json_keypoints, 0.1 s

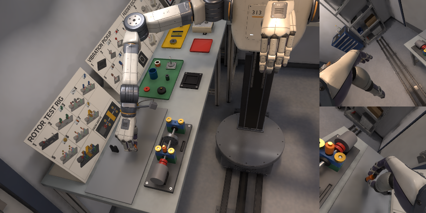R 623 -457 82, 1 0 -100, 100 -1 1, 8, tips 15 37 124, 24 61 125, 6 59 125, -10 40 60, -21 39 54. L 507 -7 487, 0 0 -100, -100 0 0, 96, tips 15 12 123, 21 -106 124, 4 -106 125, -13 -107 122, -28 -104 102. Base. Camera 1126 -37 948, -61 -32 -73, -30 94 -16
{"right": {"points": [621.9, -456.6, 201.9, 608.7, -456.9, 81.7, 637.2, -457.2, 82.0], "thumb": [15.3, 37.0, 124.1], "index": [24.1, 61.4, 125.3], "middle": [5.8, 59.5, 124.9], "ring": [-9.6, 40.2, 60.1], "little": [-20.7, 39.3, 54.4]}, "left": {"points": [507.3, -6.8, 607.1, 449.2, -6.9, 487.1, 565.2, -6.9, 487.0], "thumb": [15.0, 12.0, 123.1], "index": [21.1, -105.7, 124.2], "middle": [4.0, -106.2, 125.3], "ring": [-12.6, -106.9, 121.5], "little": [-28.2, -104.4, 102.2]}, "base": [0.0, 0.0, 0.000]}

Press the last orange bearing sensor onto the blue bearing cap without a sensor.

{"right": {"points": [579.9, -419.1, 218.9, 570.4, -418.9, 98.8, 590.4, -419.1, 98.9], "thumb": [17.3, 55.0, 118.1], "index": [22.1, 51.4, 122.3], "middle": [5.8, 50.5, 121.9], "ring": [-9.7, 40.3, 57.9], "little": [-20.6, 39.3, 52.9]}, "left": {"points": [507.8, -6.9, 606.9, 449.7, -6.9, 486.9, 565.7, -6.9, 486.9]}}
